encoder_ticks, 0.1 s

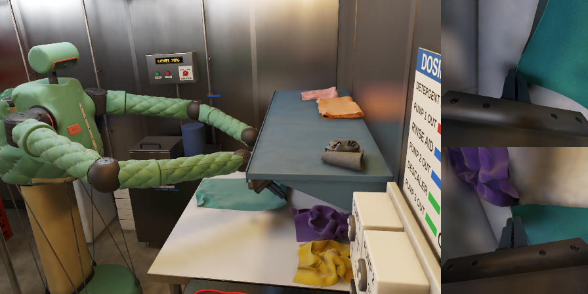R joints 80 24 -89 68 -130 49 -40, 1114 -81 969, 70 11 -71, -70 -11 -71, 2. L joints 77 31 -84 75 42 -57 -32, 1088 177 969, 71 2 -70, -70 -2 -71, 2. Torso joints 719. Base. Camera 1308 -1340 1646, -30 89 -34, 95 30 -8
2963,2316,1035,2817,565,2607,1589,2,2924,2401,1095,2902,2521,1401,1686,2,719,0,0,2048

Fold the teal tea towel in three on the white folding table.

2958,2306,1034,2796,552,2590,1590,1,2919,2392,1095,2879,2513,1417,1681,1,719,0,0,2048
